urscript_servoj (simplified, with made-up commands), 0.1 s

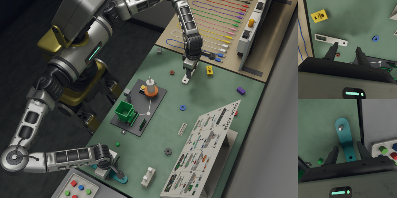R joints 100 75 -124 120 -100 68 -135, 340 -331 35, 0 0 -100, 0 -100 0, 58. L joints 104 51 -113 101 -84 77 48, 450 249 122, 0 0 -100, 1 -100 0, 56. Torso joints 399. Base. Camera 739 -546 1231, -31 43 -85, 88 48 -7
right: servoj([1.7382, 1.3148, -2.1628, 2.0882, -1.7526, 1.1824, -2.3487])
right: rq_move(120)
left: servoj([1.8161, 0.8955, -1.9697, 1.7694, -1.4592, 1.3430, 0.8364])
left: rq_move(126)
set_torso([0.399])
set_base([0.000, 0.000, 0.0000])

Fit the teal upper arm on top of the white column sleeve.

right: servoj([1.6939, 1.2948, -2.1759, 2.0651, -1.7850, 1.1314, -2.3376])
